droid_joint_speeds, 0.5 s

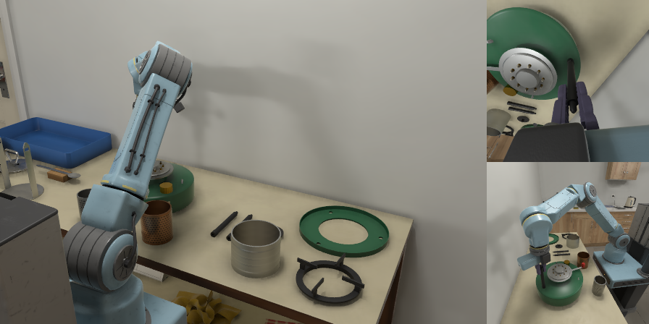R joints -3 43 46 77 -56 87 -100, 574 274 170, 0 0 -100, 82 57 0, 12. Torso joints 455. Camera -472 -569 668, 81 41 -41, 46 -89 1

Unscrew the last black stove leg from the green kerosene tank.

[0.24, 0.27, 0.62, -0.03, -0.62, 0.32, -1.80, 1.00, 0.000]
